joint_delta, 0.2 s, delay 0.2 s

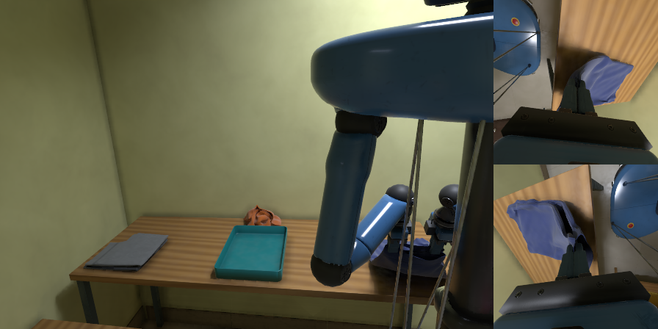R joints -48 -21 137 -14 -100 -46, 296 -56 186, 35 3 -94, -94 1 -35, 4. L joints -44 -22 138 -13 -99 -49, 300 70 184, 35 -3 -94, 94 2 34, 6. Torso joints 758. Base. Camera -693 332 746, 95 21 -25, 19 -98 -7

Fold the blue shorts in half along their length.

R437490566452455533496 L434487570449459535498
